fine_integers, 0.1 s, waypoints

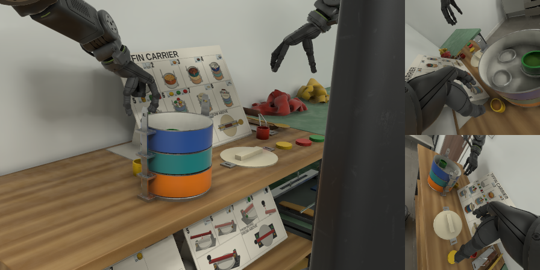R 516 -155 242, 0 0 -100, 28 96 0, 81, tips 13 -10 103, 18 89 104, 3 89 105, -11 90 102, -24 88 86. L 466 246 161, -1 0 -100, -42 91 0, 48, tips 13 -9 105, 20 -69 105, 5 -69 105, -8 -34 55, -18 -33 50. Base. Camera -537 379 414, 92 -26 -29, -26 -96 3
51634,-15522,24244,4474,31073,-39,8060,1256,-1030,10331,1775,8900,10427,331,8949,10526,-1055,8991,10218,-2367,8785,8576,46579,24588,16113,6813,-30573,-30,4757,1271,-887,10457,1996,-6897,10549,524,-6911,10529,-808,-3408,5522,-1817,-3304,4966,0,0,0

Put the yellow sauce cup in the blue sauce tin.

51655,-15585,24327,4474,31075,-39,8060,1253,-1026,10332,1776,8898,10428,330,8947,10526,-1056,8989,10218,-2368,8783,8577,46363,24554,9931,5679,-30882,57,4833,1276,-854,10455,1994,-6916,10550,522,-6919,10526,-810,-3416,5557,-1789,-3305,4909,-1,1,-2
